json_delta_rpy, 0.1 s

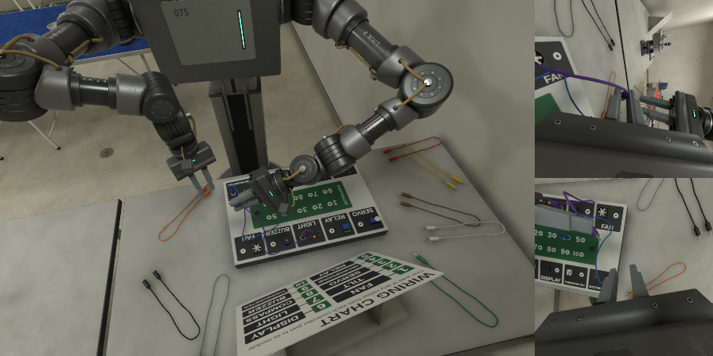R 435 -61 194, 28 17 -94, 51 -86 -1, 22. L 492 24 187, 15 -90 -41, -31 -43 84, 11. Base. Camera 862 130 831, -57 -2 -82, 5 100 -6

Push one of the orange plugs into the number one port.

{"right": {"position": {"x": -13.6, "y": -5.0, "z": -6.8}, "rotation": {"roll": -0.8, "pitch": 1.7, "yaw": -7.2}}, "left": {"position": {"x": -9.3, "y": 23.1, "z": -0.7}, "rotation": {"roll": 2.9, "pitch": -4.8, "yaw": -2.4}, "grip": 0.00}}
